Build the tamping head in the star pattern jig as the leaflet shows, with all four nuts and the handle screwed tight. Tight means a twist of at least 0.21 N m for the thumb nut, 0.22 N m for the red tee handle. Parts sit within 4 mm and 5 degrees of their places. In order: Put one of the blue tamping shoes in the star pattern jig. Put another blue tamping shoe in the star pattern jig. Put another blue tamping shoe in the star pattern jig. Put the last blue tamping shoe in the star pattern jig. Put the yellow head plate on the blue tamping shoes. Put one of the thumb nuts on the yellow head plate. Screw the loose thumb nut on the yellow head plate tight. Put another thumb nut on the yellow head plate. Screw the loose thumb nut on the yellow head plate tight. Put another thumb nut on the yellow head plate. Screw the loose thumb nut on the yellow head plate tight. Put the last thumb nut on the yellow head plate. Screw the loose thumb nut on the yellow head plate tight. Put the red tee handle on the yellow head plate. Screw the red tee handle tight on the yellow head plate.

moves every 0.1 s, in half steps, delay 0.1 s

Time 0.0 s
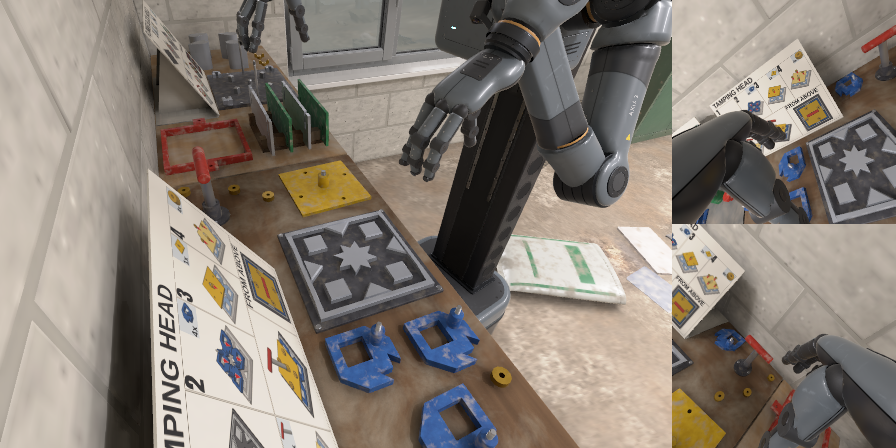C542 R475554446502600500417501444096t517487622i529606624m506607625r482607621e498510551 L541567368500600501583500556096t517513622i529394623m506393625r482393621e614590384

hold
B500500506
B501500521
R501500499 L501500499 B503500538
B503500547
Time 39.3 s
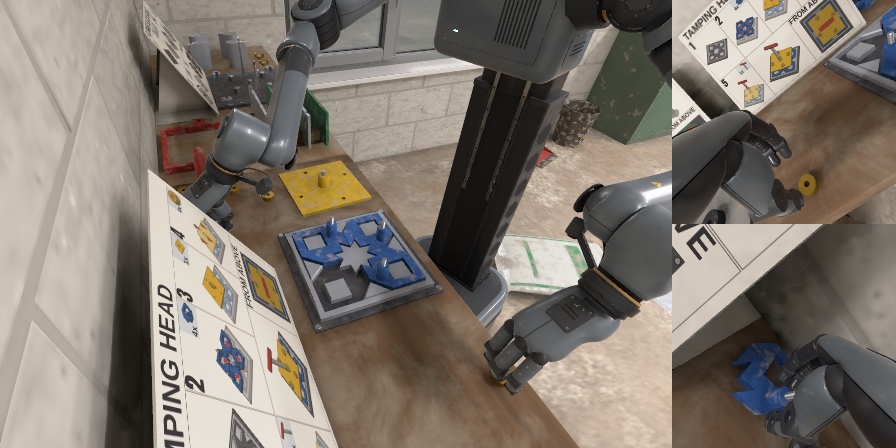C542 R443627383500598519415510448032t517523624i526571624m506571624r485571621e491551470 L567618316500600501593500537039t516481624i526426624m506426625r485426621e662570374

Rt500505500i500496500m500495500r500494500
Rt500504500i500496500m500495500r500495500
Rt500504500i500496500m500495500r501494500
Rt500505500i500496500m500495500r501494500
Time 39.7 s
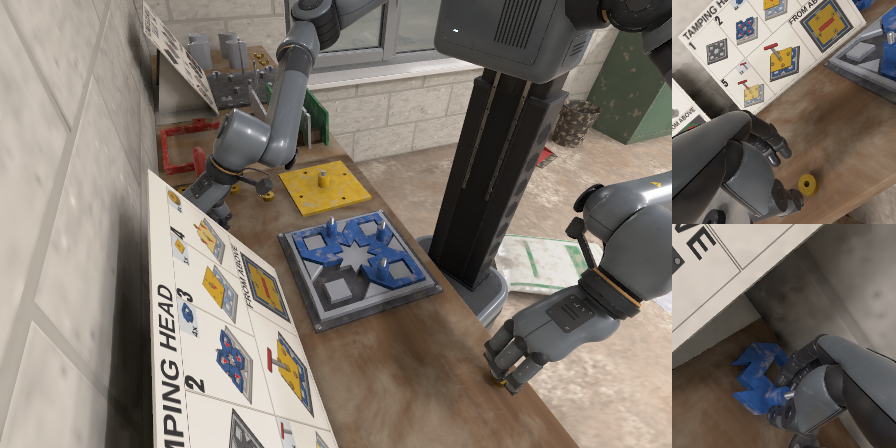C542 R443627383500598519415510448021t517529624i525567624m506565624r486565621e491551470 L567618316500600501593500537039t516481624i526426624m506426625r485426621e662570374

Rt500500499i500496500m500495500r501494500
Ri500496500m500495500r501494500
Ri500501500m500495500r501494500
Rm500495500r501494500
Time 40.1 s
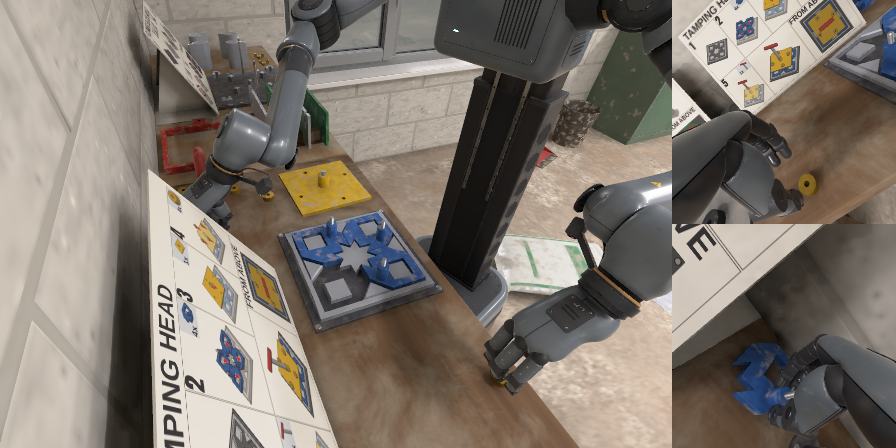C542 R443627383500598519415510448016t517528623i525564625m506559625r486558621e491551470 L567618316500600501593500537039t516481624i526426624m506426625r485426621e662570374

Ri500499500m500500499r500499500
Rt501508499i499494499m500499499
R500500500t501513497i499491498m500498498
R500490500t501513497m500497499
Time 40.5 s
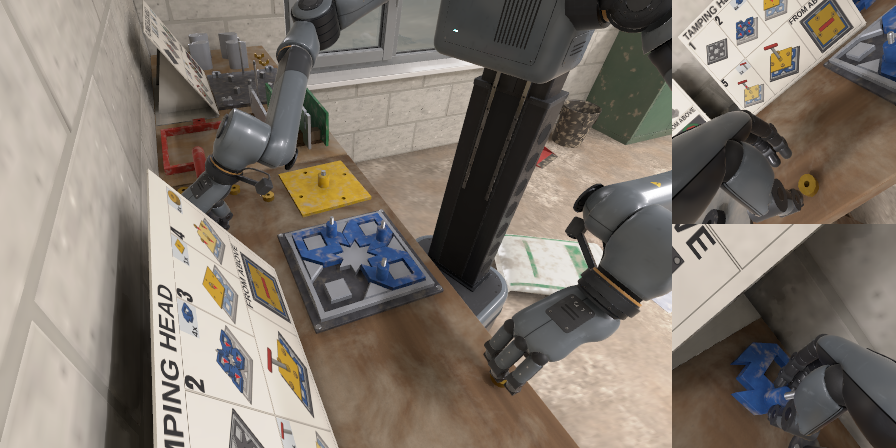C542 R443627383500598519415510448016t517529623i525564625m506558624r487555621e491551470 L567618316500600501593500537039t516481624i526426624m506426625r485426621e662570374

R500468500t501515495i499491497m500496498
R507442502t502517495i499489497m500495498
R519418508t502518494i499487496m500494498e472462532
R542422515t503520493i499485495m500493497e471462544
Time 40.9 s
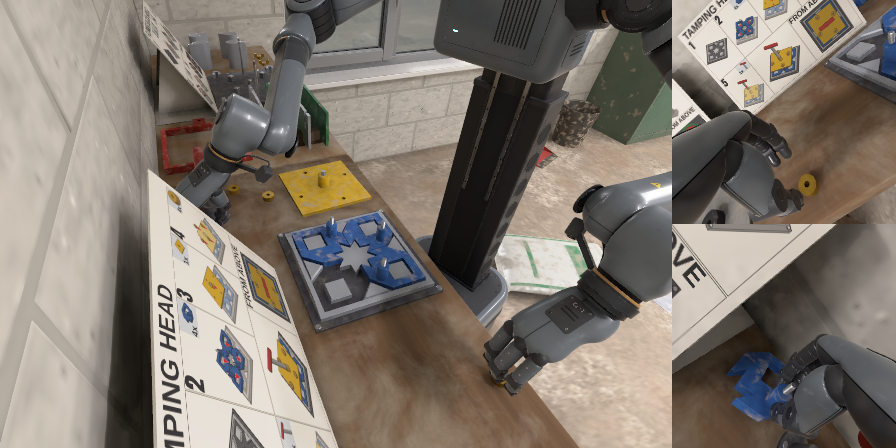C542 R444619383500598519415510448012t517532622i525564625m506558624r487556621e489548472 L566618316500600501593500537039t516481624i526426624m506426625r485426621e662570374

R575454527t503521492i499483493m500491496e476482550
R597486535e484500551
R602496539502498499500m500492496e489504547
R600498530500490497500e493504536
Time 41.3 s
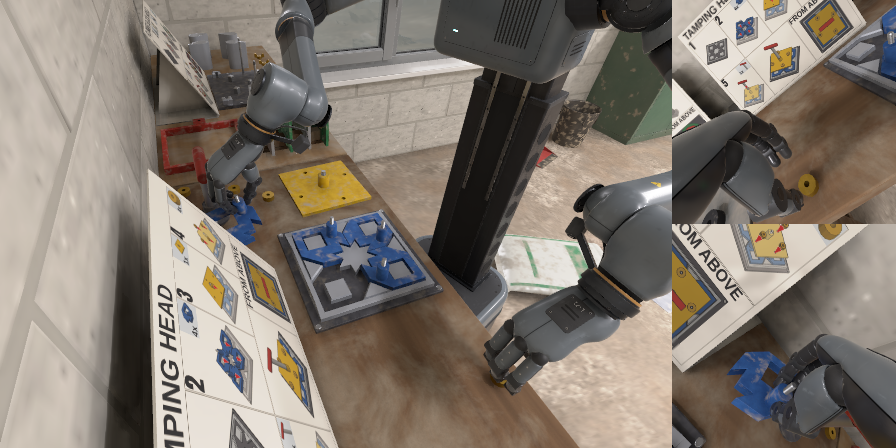C542 R461611390500598519415510448011t516533622i525564625m506558624r487556621e484544483 L567618316500600501593500537039t516481624i526426624m506426625r485426621e662569374

R601500515499476496500e495504527
R587498494496462495500e496500518
R563498473495452494500
R542498459497446492500
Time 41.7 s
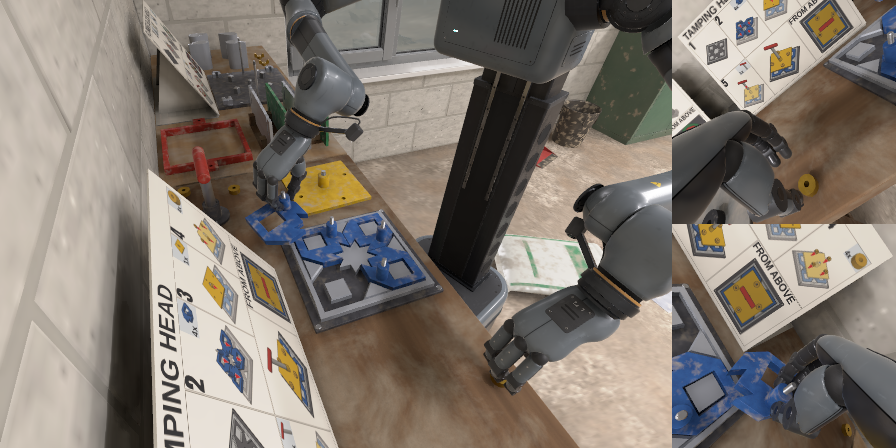C542 R479611392499598517425510434011t516533622i525564625m506558624r487556621e482545489 L567618316500600501593500537039t516481624i526426624m506426625r485426621e662570374

R532500454497442492500
R530498454496442495500
R530498454495442497500
R531498455495442497500e502484473
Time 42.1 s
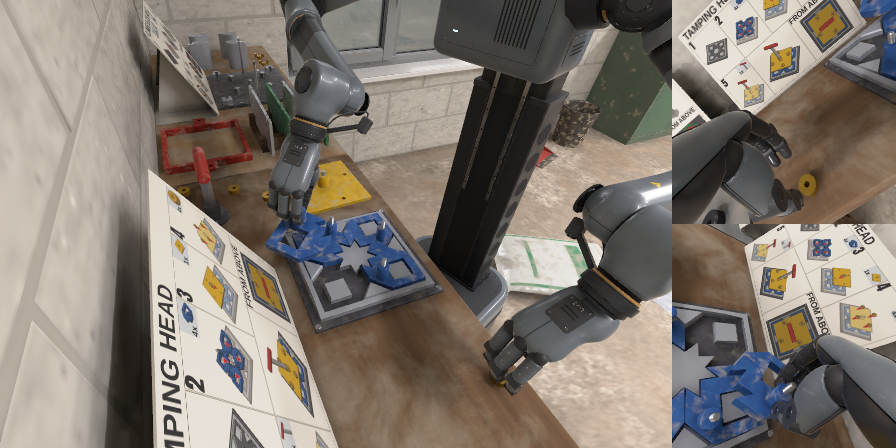C542 R488611382496599514465512407011t516533622i525564625m506558624r487556621e482544487 L566618316500600501593500537039t516481624i526426624m506426625r485426621e662570374

R530496454495442497500e502480468
R528496452495442497500e506482462
R530498454498442497500
R530498454497444500500
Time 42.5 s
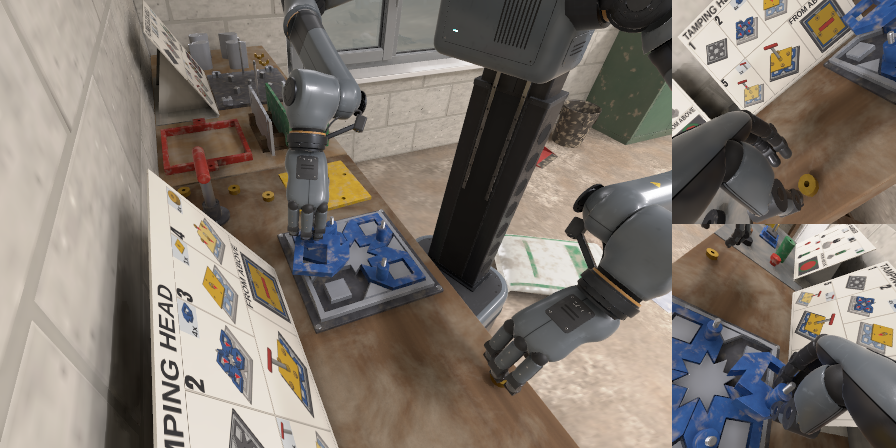C542 R494611372493599509509510401011t516533622i525564625m506558624r487556621e483540480 L567618316500600501593500537039t516481624i526426624m506426625r485426621e662570374

R528502458497448500500
R521514468497460500500
R510530484498480501500
R503534498500494500500
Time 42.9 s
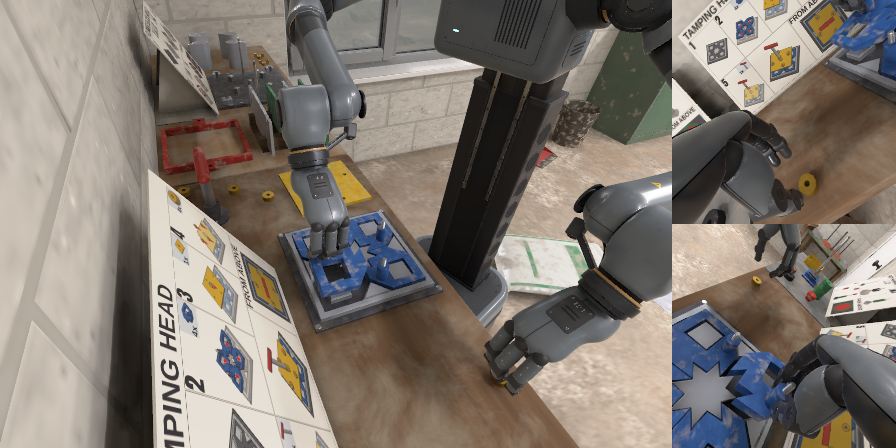C542 R499614364491599505542509409011t516533622i525564625m506558624r487556621e488540469 L567618316500600501593500537039t516481624i526426624m506426625r485426621e662569374

R500518500
hold
R501498502
hold
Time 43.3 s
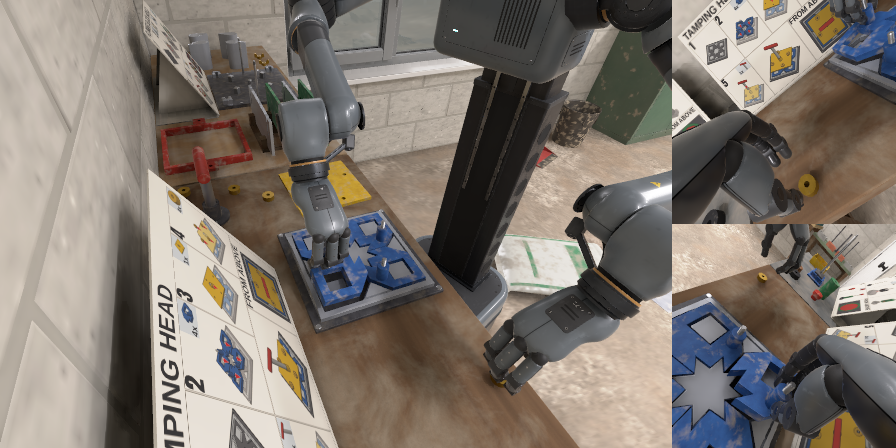C542 R499618364491599505543509410011t516533622i525564625m506558624r487556621e489542467 L567618316500600501593500537039t516481624i526426624m506426625r485426621e662569374

R498498501498500497500
R497498502496502488500t505521492i499482493
R495498504495504484500
R495498504494504482500
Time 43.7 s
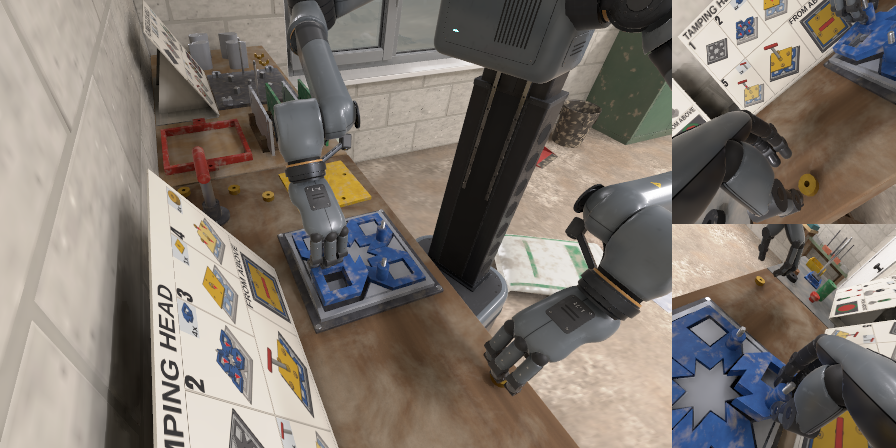C542 R499618364496600504542505409011t517533622i525564625m506558624r487556621e489543468 L567618316500600501593500537039t516481624i526426624m506426625r485426621e662569374

R496498501494504482500
R496498501494504482500
R497498502495502484500
hold
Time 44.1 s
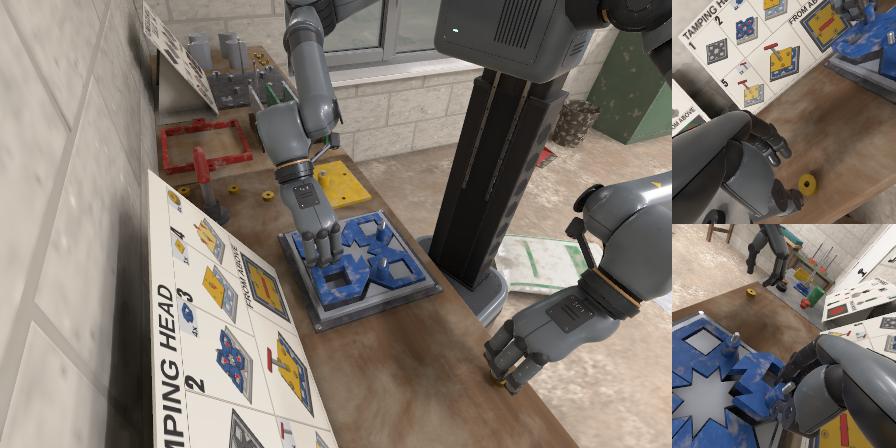C542 R498618364509600499539495408011t517533622i525564625m506557624r487556621e489546471 L567618316500600501593500537039t516481624i526426624m506426625r485426621e662569374

hold
hold
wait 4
R500498500
R500502500500494497500t503521492
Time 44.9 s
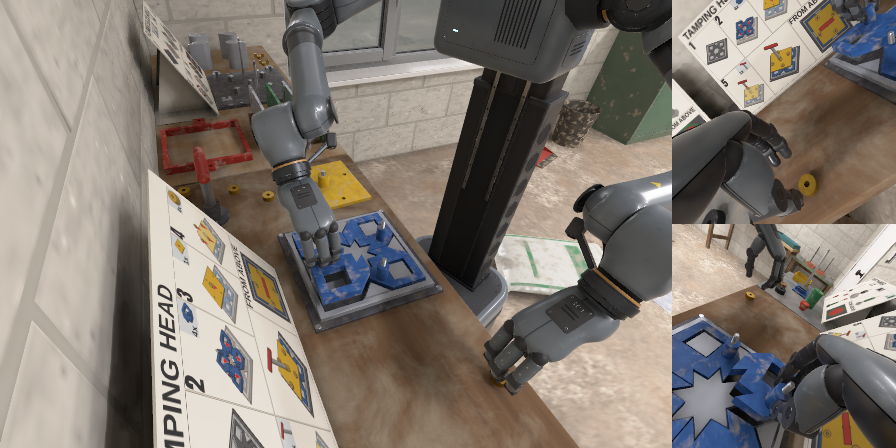C542 R498618364511599499539494408011t517533622i525564625m506557624r487556621e489547471 L567618316500600501593500537039t516481624i526426624m506426625r485426621e662569374

R500504500502492496500
R502508499
R500508500
R501508502
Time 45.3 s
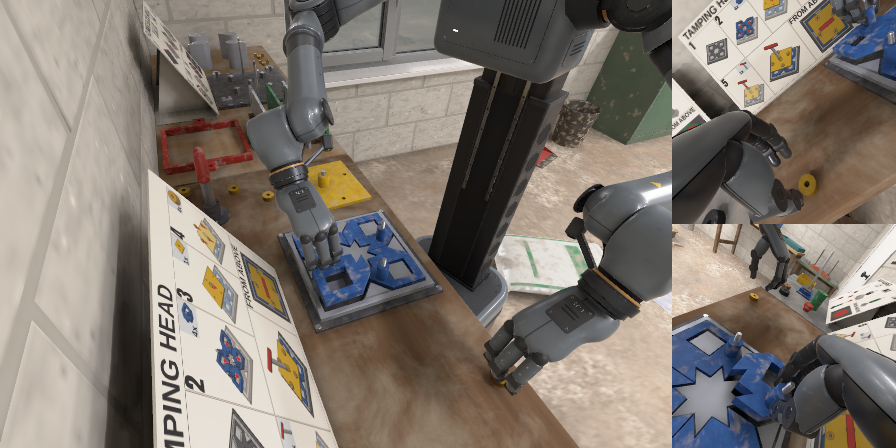C542 R498620364513599500542495410011t517533622i525564625m506557624r487556621e491549469 L567618316500600501593500537039t516481624i526426624m506426625r485426621e662569374

R501508502498500501500
R501510502496500501500
R501508502494500502500
R501508504494500502500
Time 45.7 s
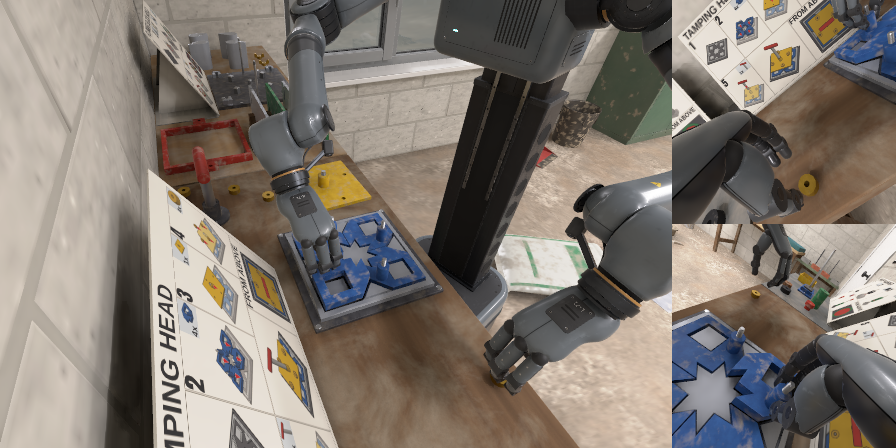C542 R498622364512599500543494410011t517533622i525564625m506557624r487556621e491550469 L567618316500600501593500537039t516481624i526426624m506426625r485426621e662569374

R502510506494500502500e495502509
R502510503494500502500
R501508502496500501500
R498506501
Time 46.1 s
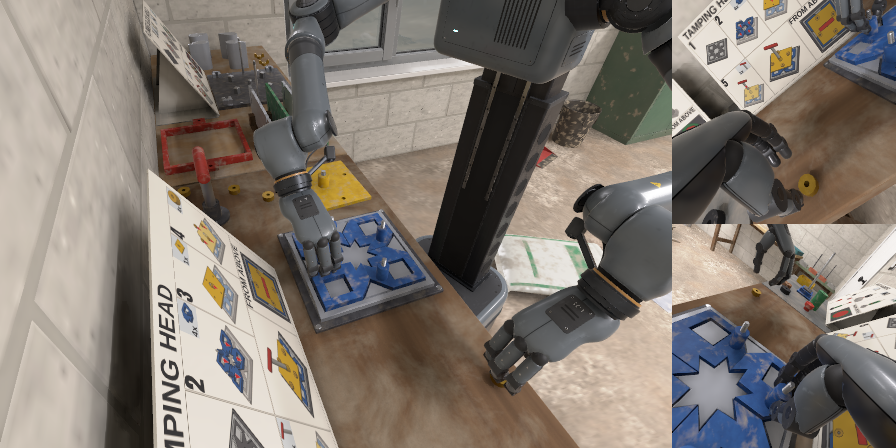C542 R499625364510599495543491410011t517533622i525564625m506557624r487556621e490551471 L567618316500600501593500537039t516481624i526426624m506426625r485426621e662570374

R500502500
hold
hold
R500498500
hold
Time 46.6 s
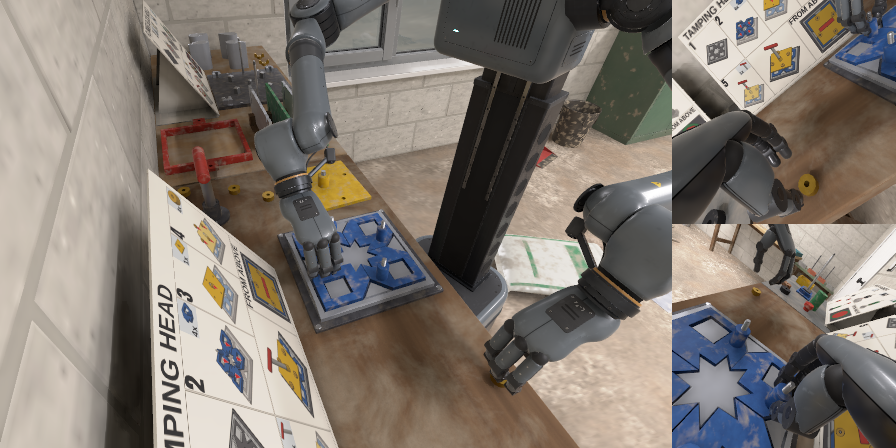C542 R499625365510599494543490410011t517533622i525564625m506557624r487556621e491552471 L567618316500600501593500537039t516481624i526426624m506426625r485426621e662570374

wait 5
Rt502520492m500494497
Rt502515495i499487495m500496498
Rt500504499i500496499m500499500
Rt500499500i500501500m500501500r500501500
Rt500499500i500501500m500501500r500502500
Rt500498500i500502500m500502500r500503500
Rt500498500i500502500m500503500r500503500
Rt500494500i501506500m500508500r499508500
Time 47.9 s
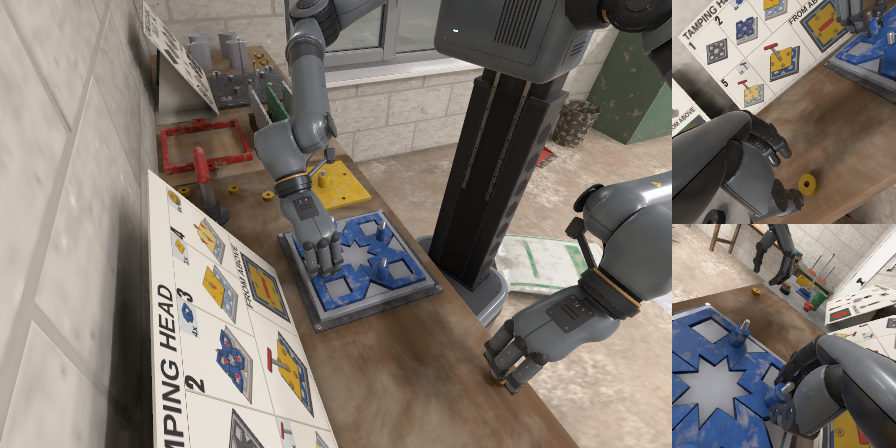C542 R498625364510599494543490410016t517530623i525566625m506559624r487557621e491551471 L567618316500600501593500537039t516481624i526426624m506426625r485426621e662570374

Rt500488501i501511500m500516500r499513500
Rt500488501m500513500r498517500
Ri500505500m500510501
Rm500504500
